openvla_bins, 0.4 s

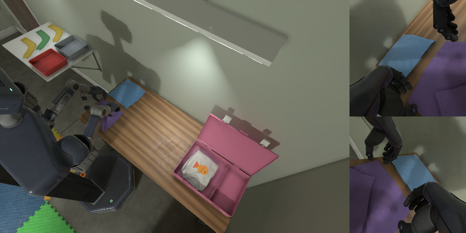R -449 -26 1239, -5 50 87, 19 -85 50, 30, tips 15 24 124, 21 69 125, 4 69 125, -12 70 122, -28 72 109. L -565 -134 1321, -6 49 87, -86 41 -29, 30, tips 15 -24 124, 21 -69 126, 4 -69 125, -13 -70 121, -27 -72 110. Base. Camera 1161, 6 -49 -87

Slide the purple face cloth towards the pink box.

143 118 153 128 128 128 80 128 128 128 128 128 128 128 128 128 128 128 128 128 128 128 127 126 130 128 129 130 79 128 128 128 128 128 128 128 128 128 128 128 128 128 128 128 128 128 128
